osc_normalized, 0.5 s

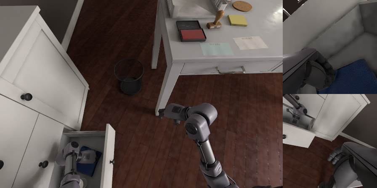R 355 -223 487, 0 0 -100, 76 64 0, 60, tips 15 9 125, 24 84 125, 5 84 125, -11 40 66, -27 37 60. L 343 292 148, 2 5 -100, 34 94 5, 0, tips 16 -42 123, 21 -58 126, 5 -55 124, -12 -43 55, -28 -40 51. Base. Head -20 62. Camera 221 -22 1145, 44 -16 -88, -34 -94 0

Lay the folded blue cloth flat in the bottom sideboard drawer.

[0.000, 0.000, 0.000, 0.000, 0.000, 0.000, -0.25, 0.000, 0.000, 0.000, 0.000, 0.000, 0.000, 0.000, 0.000, 0.000, 0.000, 0.000, 0.000, 0.000, 0.000, 0.000, -0.007, 0.002, -0.059, 0.000, 0.000, 0.000, 1.00, 0.000, 0.000, 0.000, 0.000, 0.000, 0.000, 0.000, 0.000, 0.000, 0.000, 0.000, 0.000, 0.000, 0.000, 0.000, 0.000, 0.000, 0.000, 0.000, 0.000]
